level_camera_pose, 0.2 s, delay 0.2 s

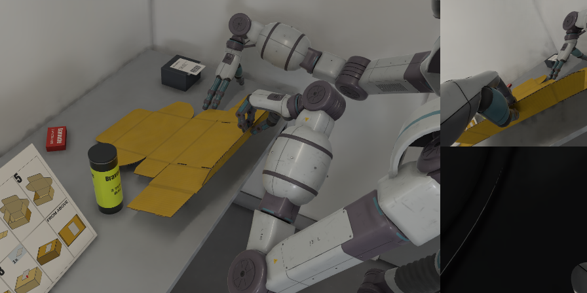R 69 978 1439, 2 100 1, -52 1 -85, 119, tips 24 -37 141, 37 177 119, 7 189 126. L 120 806 1038, -32 93 16, 82 36 -45, 0, tips 21 -46 153, 29 -63 154, 6 -65 154. Base. Camera 1810, 3 65 76, 100 -4 0
R517744610502600501448501415119t500500500i500500500m500500500 L530702509468593516582536455000t500500500i500500500m500500500 B500500500

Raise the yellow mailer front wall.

R517745610501600501448502415119t500498499i501499501 L530701509468593516582536456000t503478492i499517492m500504498
